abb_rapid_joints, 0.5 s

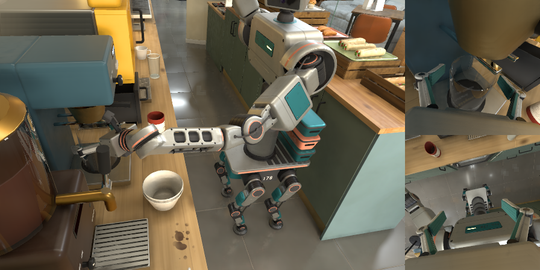R joints 149 4 -90 70 -90 141 -158, 342 16 1377, 0 0 -100, 0 -100 0, 144. L joints 66 31 -16 41 -116 80 94, 848 393 1041, 67 -65 -37, -70 -72 0, 138. Torso joints 280. Camera 657 1134 1582, -18 -78 -60, -98 19 5
T_ROB_R: MoveAbsJ [149.2,3.6,-90.1,70.0,-89.8,141.2,-158.0], vmax, fine, tool0;
T_ROB_R: g_MoveTo 143.9;
T_ROB_L: MoveAbsJ [65.7,31.0,-15.8,41.3,-115.5,79.5,94.2], vmax, fine, tool0;
T_ROB_L: g_MoveTo 138.0;
Set_torso [280.0];

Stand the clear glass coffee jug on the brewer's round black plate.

T_ROB_L: MoveAbsJ [57.8,41.0,-12.9,55.8,-112.5,84.5,98.5], vmax, fine, tool0;
